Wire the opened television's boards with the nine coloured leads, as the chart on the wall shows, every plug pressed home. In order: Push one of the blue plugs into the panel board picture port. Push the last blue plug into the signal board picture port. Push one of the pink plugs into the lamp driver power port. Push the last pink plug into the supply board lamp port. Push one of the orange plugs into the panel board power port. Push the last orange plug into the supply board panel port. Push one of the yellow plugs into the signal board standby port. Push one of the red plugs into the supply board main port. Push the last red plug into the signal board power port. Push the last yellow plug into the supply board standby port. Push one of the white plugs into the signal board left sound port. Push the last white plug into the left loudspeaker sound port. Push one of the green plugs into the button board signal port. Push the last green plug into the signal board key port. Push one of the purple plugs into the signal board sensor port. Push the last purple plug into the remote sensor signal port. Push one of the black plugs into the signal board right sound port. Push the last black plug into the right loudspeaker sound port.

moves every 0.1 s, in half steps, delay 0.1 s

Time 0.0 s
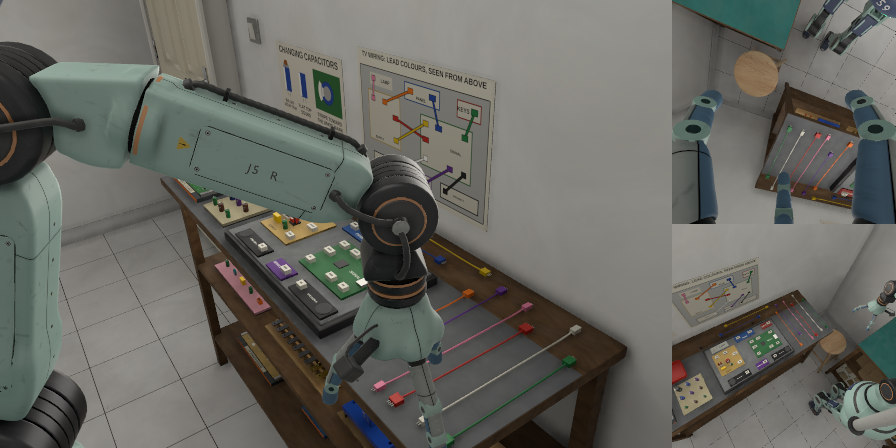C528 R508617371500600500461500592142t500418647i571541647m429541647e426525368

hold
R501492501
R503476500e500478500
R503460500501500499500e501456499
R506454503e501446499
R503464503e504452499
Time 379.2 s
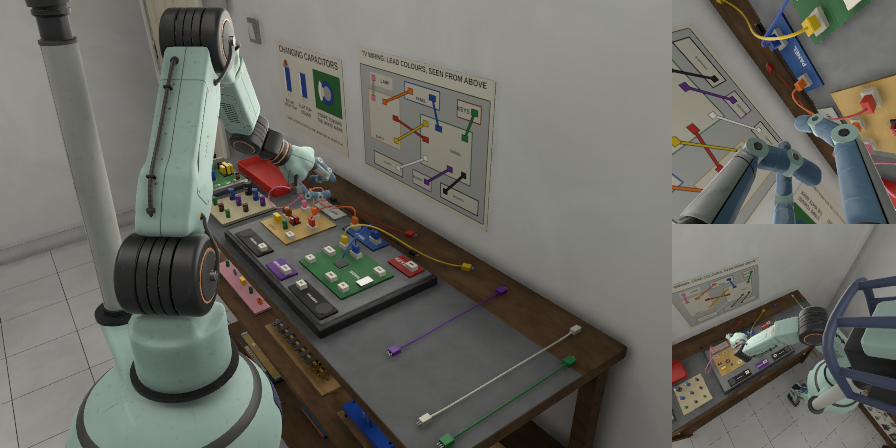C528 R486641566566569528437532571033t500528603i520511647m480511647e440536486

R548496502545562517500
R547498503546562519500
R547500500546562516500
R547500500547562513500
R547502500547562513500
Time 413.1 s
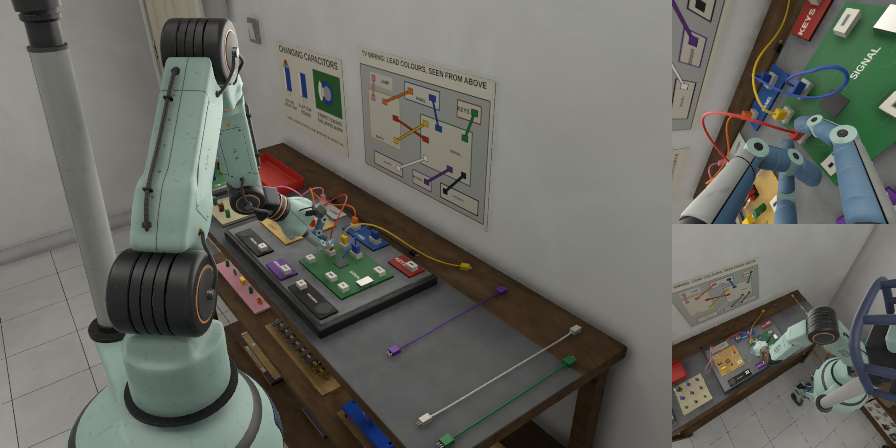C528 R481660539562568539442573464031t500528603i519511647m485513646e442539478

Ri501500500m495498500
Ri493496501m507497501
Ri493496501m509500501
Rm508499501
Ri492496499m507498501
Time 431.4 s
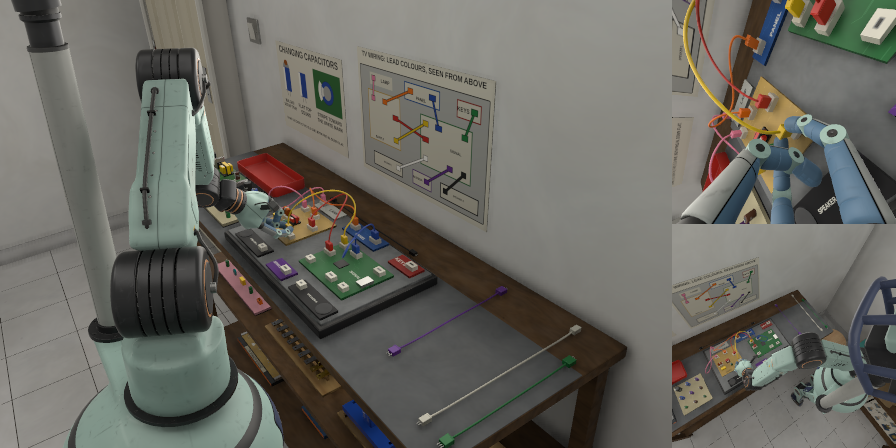C528 R454665561563567539440574469021t500528602i513501646m486504646e425551489

R502506499
hold
hold
hold
hold
R501508502
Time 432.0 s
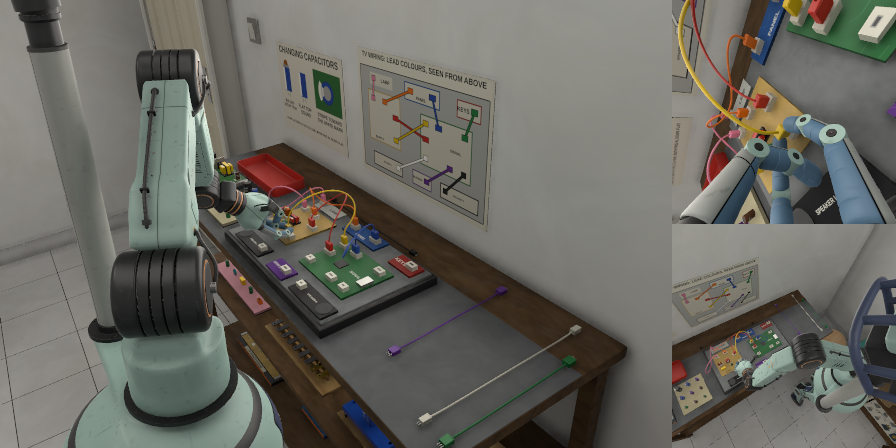C528 R454665561563567539440574470021t500528602i513500645m486502646e425551489

R503514500
R503516500
R504516502
hold
hold
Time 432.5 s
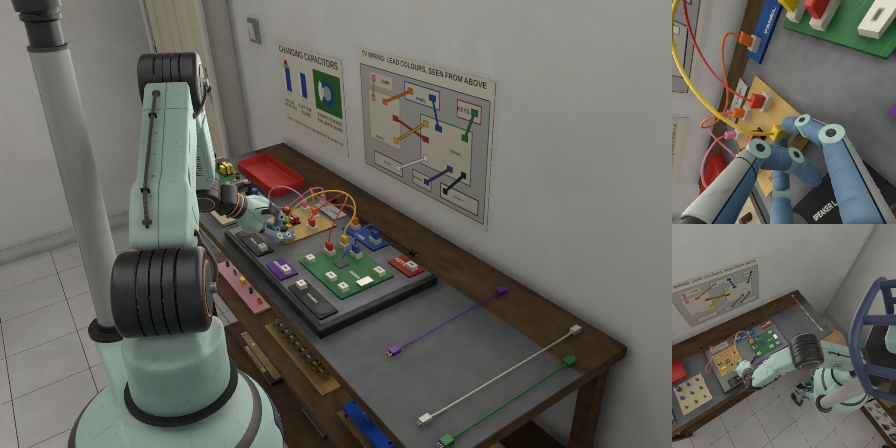C528 R454668561563567539440574470020t500528602i512499644m486503646e425553490

Rt500500499i498502499m502501499
Ri506504499m494504499
hold
Rt500500501i506505499m494505499
Ri506506499m494506500
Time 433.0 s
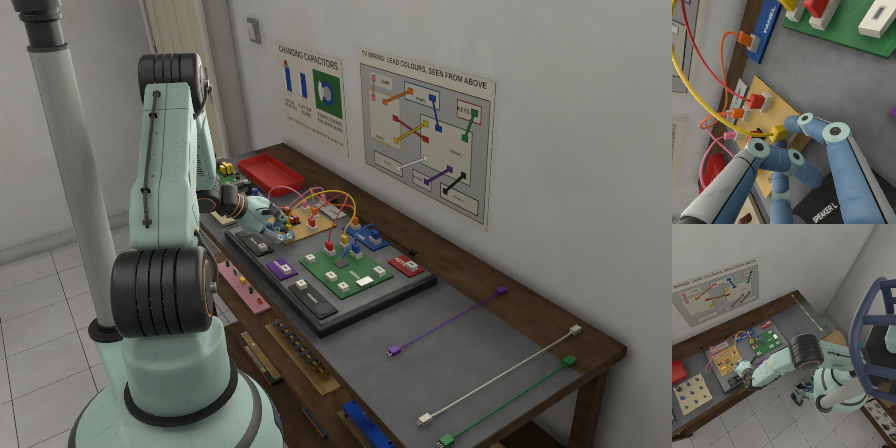C528 R454668561563567539440574469025t500528601i516501643m483504645e425553490

Rt500499498i507508501m498502501
Ri504507503m501502502
Ri500504503m503501502
Ri497501502
Ri496500501m502501500
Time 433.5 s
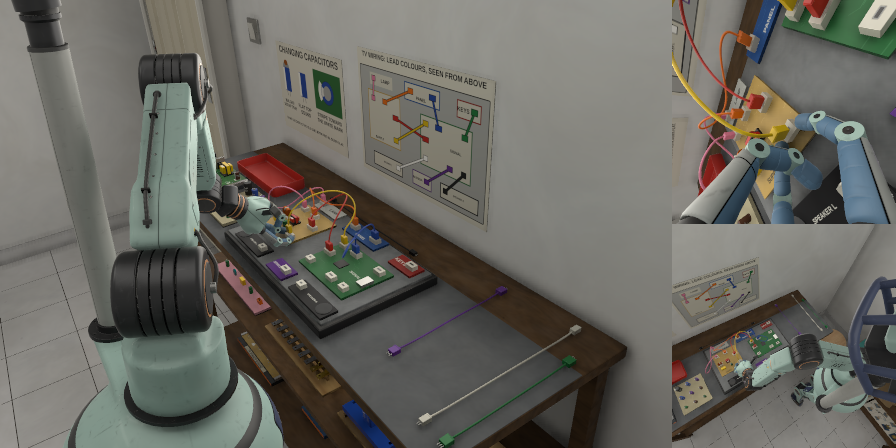C528 R454668561563567539440574469034t500527600i523510645m479509646e425553490

Rt500500501
Rt500501501m502501499
Rt500501502i496500501m503502500
R500490500t500501502i495500501m504502500
R500476500i494500500m505502499
R502462503496496498500i494499498m505500499
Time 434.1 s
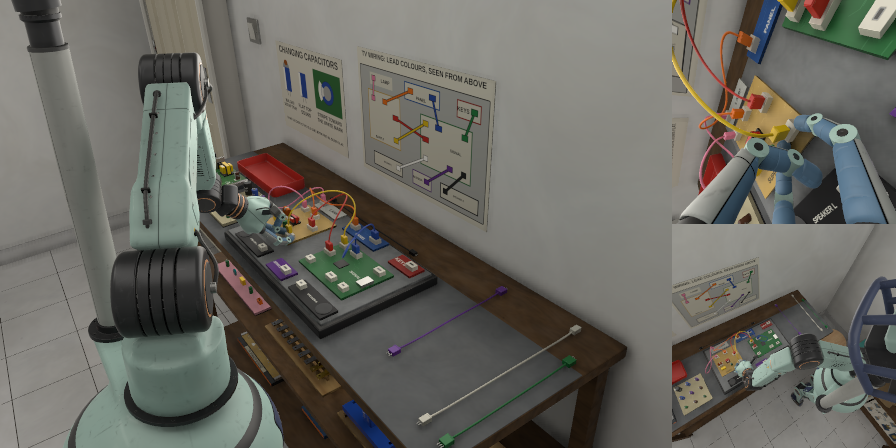C528 R454667561563567539440574469033t500528602i519511648m481511647e425553490

R505458506492492499500i498499498m500499499
R505474504494494499500i502500499m498498500
R503490500i504500500m497498500
hold
hold
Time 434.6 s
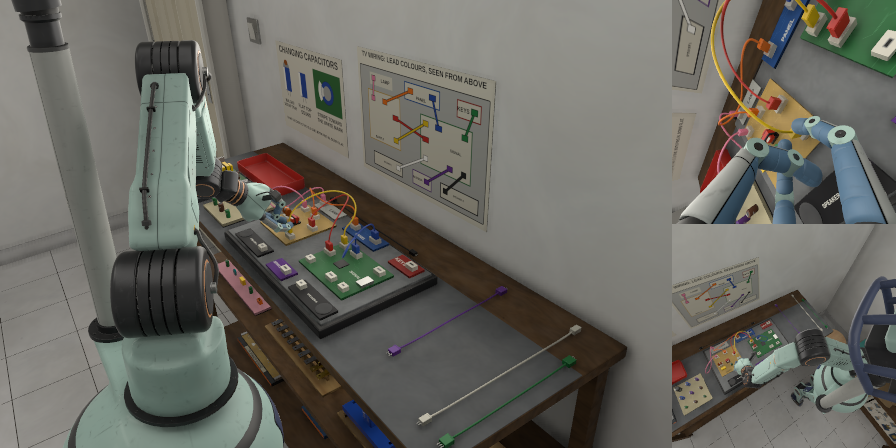C528 R455660562562568539442573464029t500529602i516510646m483510646e426548486

Ri494496501m507496501
Rm507496501
Ri493496501
Ri491495498m509495498
hold
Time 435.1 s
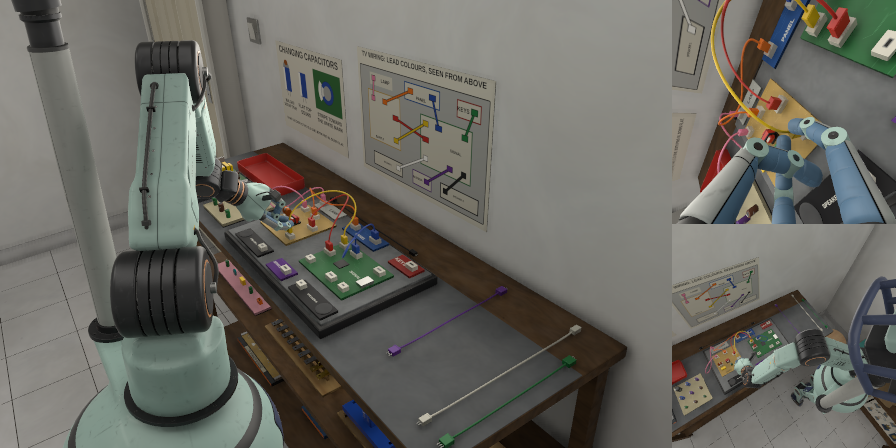C528 R455660562562568539442573464021t500529602i512506647m489506647e426548486

hold
hold
Rm502499499
hold
Rt500499498
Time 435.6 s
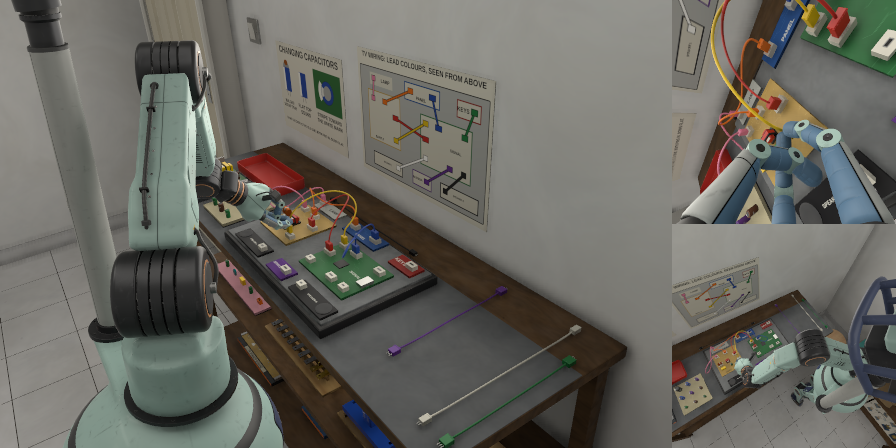C528 R455660562562568539442573464013t500528601i507504646m493504646e426548486

Rt500499497
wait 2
R501504502
R502512503t500500501
R501518502
R500520497t500501502
R499520496t500501502i498503500
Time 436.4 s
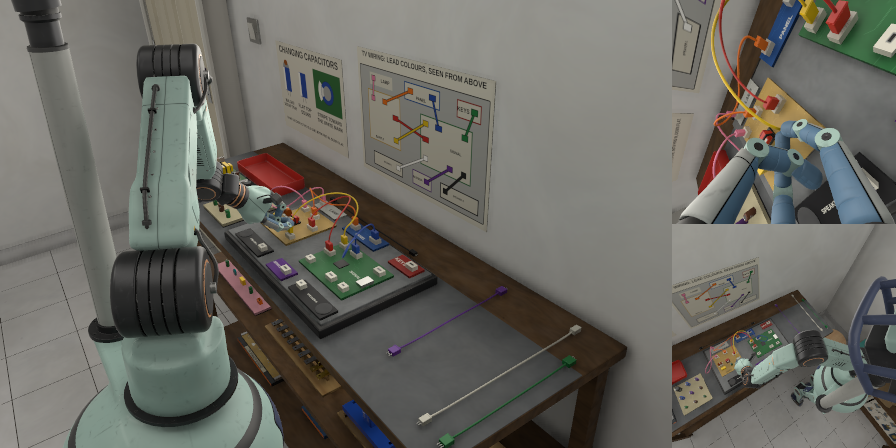C528 R455662562562568539442573465011t500528600i506500645m494501645e426549488

R498522497i498508501m503506500
R499520498t500499498i498513503m504512501
R500518500i501514505m502513503
R501508502i502515506m500514505
R503492500i504516506m499514505
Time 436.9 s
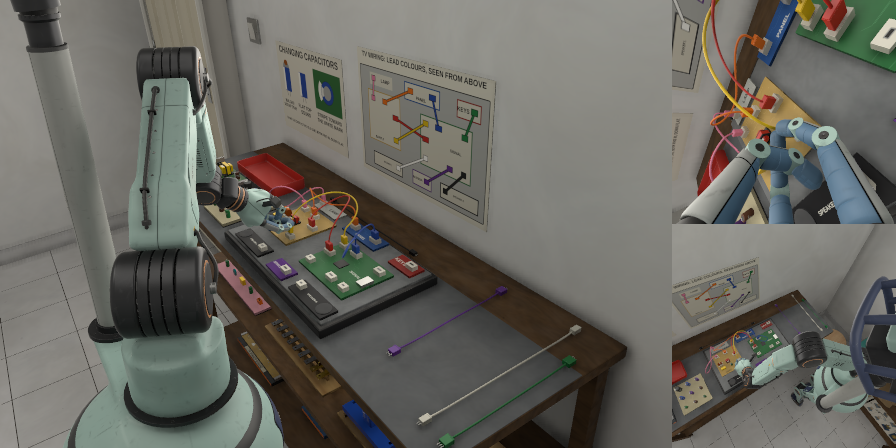C528 R455663562563567539442574465013t500528600i506495643m493496644e426550488

R503490500i506518506m498515505
Rt500500501i499503500m501503500
Ri497501498m502500498
R501504502t500501502i494499496m502498497
Rt500501502i493499496m502499497
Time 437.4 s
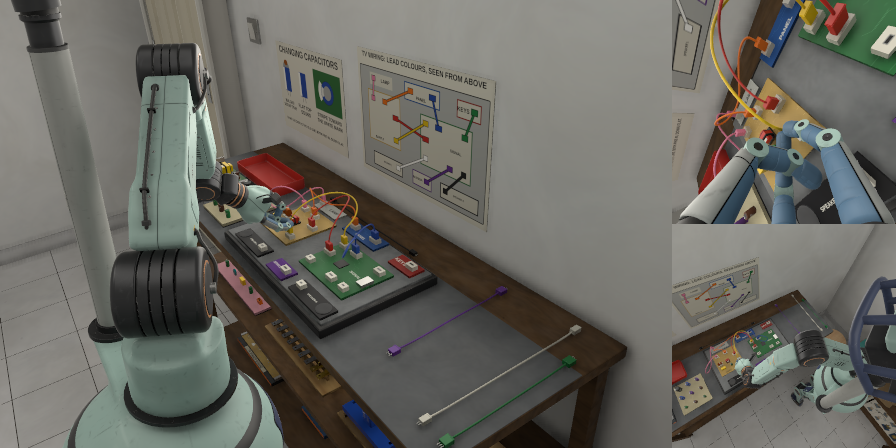C528 R455662562562568539442573464012t500527600i507503646m494503646e426549487

Ri506505500m494504500
Rt500500499i506505500m494504500
Rt500499497i506504500m493504500
Rt500499498i506504499m493504500
Ri507504499m493505500
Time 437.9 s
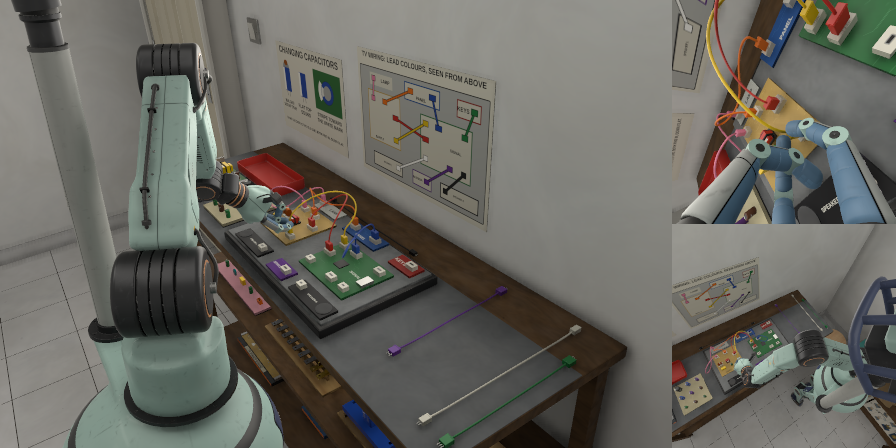C528 R455662562562568539442573464019t500528600i510505644m489506644e426549487

Ri508504500m492506501
Ri511506503m496503502
Rt500501501i508504504m499501502
Rt500501502i502502503
Ri498499501
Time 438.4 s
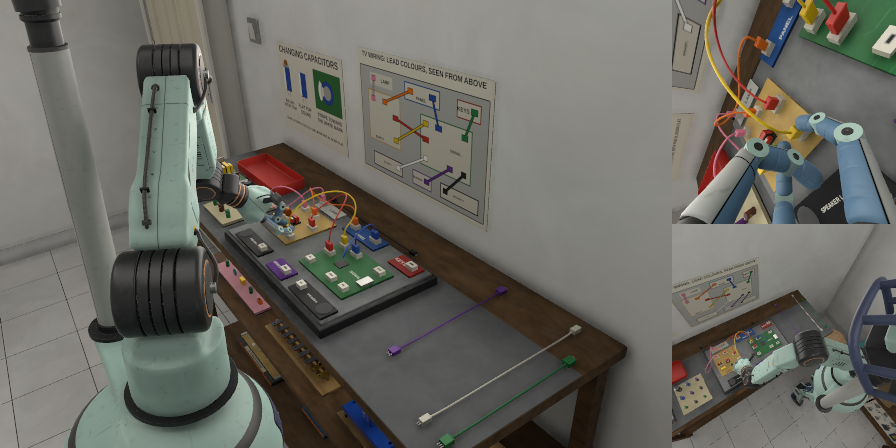C528 R455662562562568539442573464034t500528600i522512646m481511646e426549487

Rt500500502i496499500
hold
hold
R500496500
R500492500
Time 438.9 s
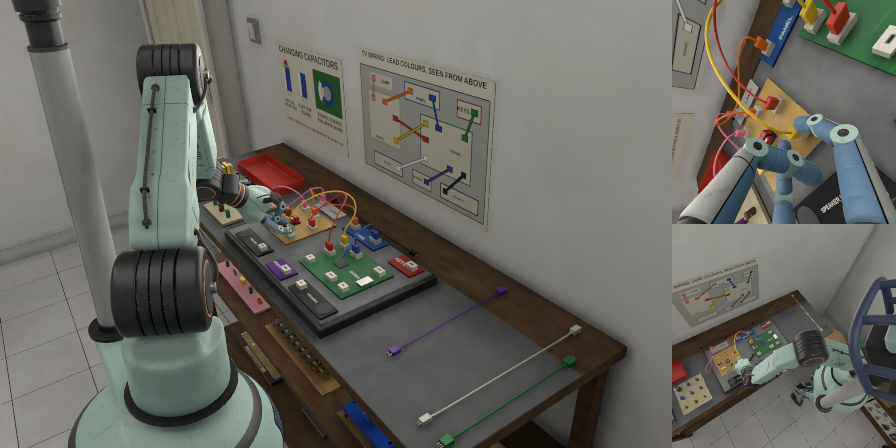C528 R455662562562568539442573464031t500528602i519511646m482511646e426549487

R500494500
hold
hold
Ri493496501m506496501
hold
Rm506496501
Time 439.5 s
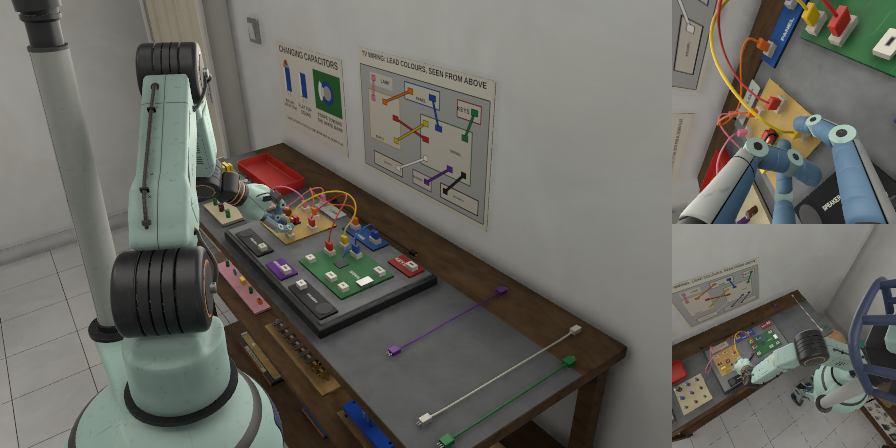C528 R455661562562568539442573464028t500528603i516509647m484509647e426548487

Ri491495498m509495498
hold
Ri492496498
Ri496498499m503498499
hold
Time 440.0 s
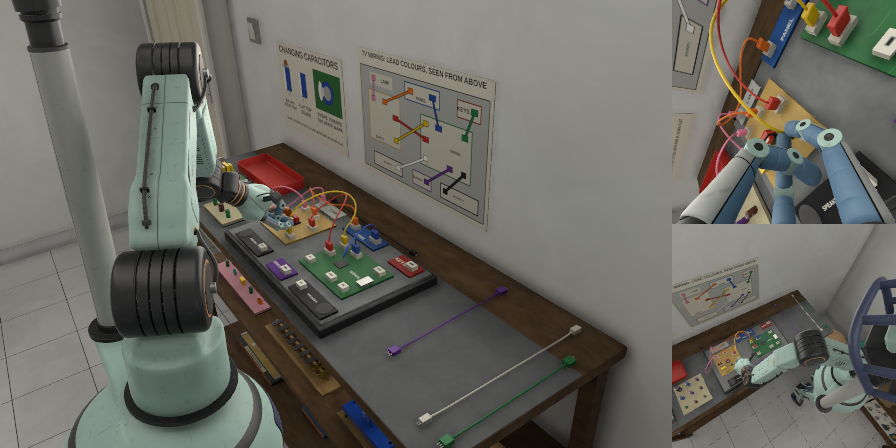C528 R455661562562568539442573464015t500528603i508505647m492504646e426548487

Rt500500498
Rt500500497
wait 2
R502504499
R502510499t500500501
R500512497t500500502
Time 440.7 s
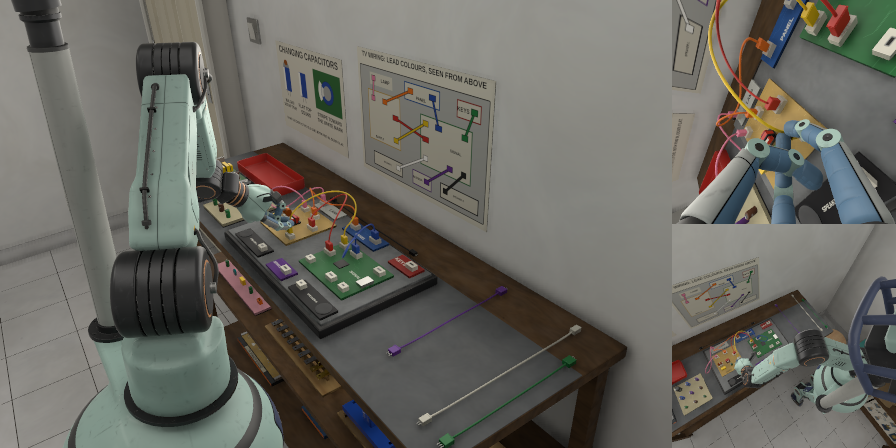C528 R455661562562568539442573464014t500528600i508503647m492503647e426548487

R499510498t500500502i498500499
R499512498i496503498
R500512500t500500498i494505498
R500510500i492509498m504506500
Rm506510500
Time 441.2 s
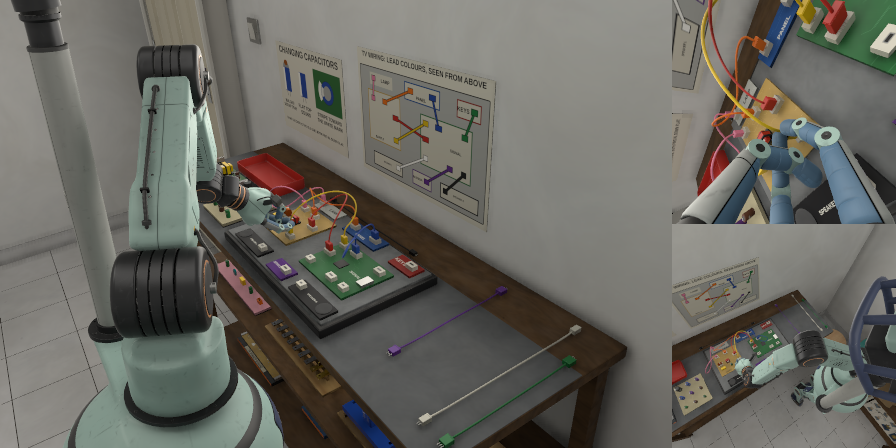C528 R455663562562568539442574465013t500528601i508499645m492498645e426550488

Ri492509500m505511501
Ri492509500
Rt500500501i491509500m506510501
Ri490508498m507510500
hold
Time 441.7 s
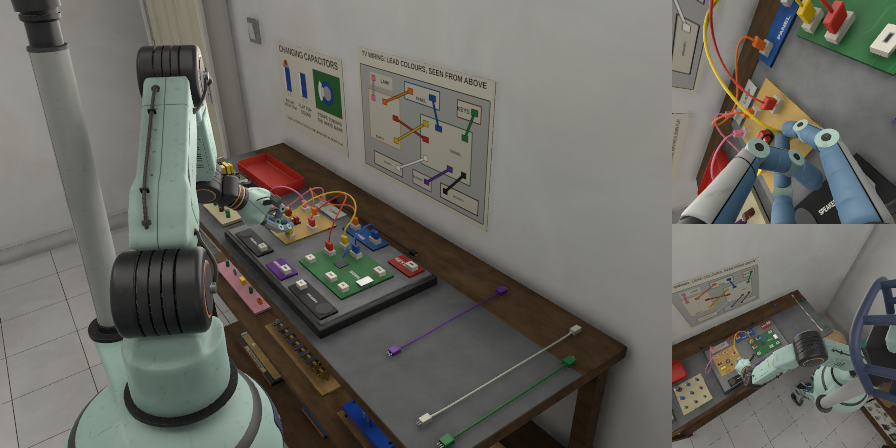C528 R455663562562568539442574465013t500528600i506502646m492502646e426550488

R500512500
R500516500
R500518500
R500520500t500499498i498502498m505502498
Rt500499499i497503498m507503498
